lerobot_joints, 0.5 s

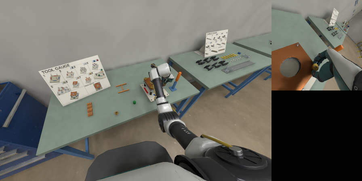R joints 35 8 78 -23 -90 51, 571 -374 963, 1 1 -100, 53 -85 0, 19, tips 15 28 124, 25 62 126, 6 63 125, -10 42 56, -22 41 51. Torso joints 402. Base. Head -12 48. Camera 75 -20 1502, 64 -14 -75, -21 -98 0
{"j1.pos": 35.0, "j2.pos": 7.8, "j3.pos": 78.5, "j4.pos": -23.0, "j5.pos": -90.0, "j6.pos": 50.6, "grip.pos": 20, "thumb_x.pos": 14.6, "thumb_y.pos": 27.8, "thumb_z.pos": 123.9, "index_x.pos": 24.9, "index_y.pos": 61.7, "index_z.pos": 125.6, "middle_x.pos": 6.2, "middle_y.pos": 62.5, "middle_z.pos": 125.2, "ring_x.pos": -10.3, "ring_y.pos": 41.9, "ring_z.pos": 56.3, "little_x.pos": -21.7, "little_y.pos": 41.4, "little_z.pos": 51.0, "t1.pos": 402.3, "forward.pos": 0.0, "left.pos": 0.0, "turn_left.pos": 0.0, "pan.pos": -12.0, "tilt.pos": 48.0}

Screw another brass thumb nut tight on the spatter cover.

{"j1.pos": 48.2, "j2.pos": 3.6, "j3.pos": 53.2, "j4.pos": -35.8, "j5.pos": -103.0, "j6.pos": 89.4, "grip.pos": 5, "thumb_x.pos": 18.2, "thumb_y.pos": 45.8, "thumb_z.pos": 118.7, "index_x.pos": 22.3, "index_y.pos": 50.3, "index_z.pos": 122.0, "middle_x.pos": 6.2, "middle_y.pos": 53.3, "middle_z.pos": 121.7, "ring_x.pos": -10.5, "ring_y.pos": 42.1, "ring_z.pos": 56.0, "little_x.pos": -21.2, "little_y.pos": 41.0, "little_z.pos": 51.6, "t1.pos": 402.3, "forward.pos": 0.0, "left.pos": 0.1, "turn_left.pos": 0.0, "pan.pos": -12.0, "tilt.pos": 48.0}
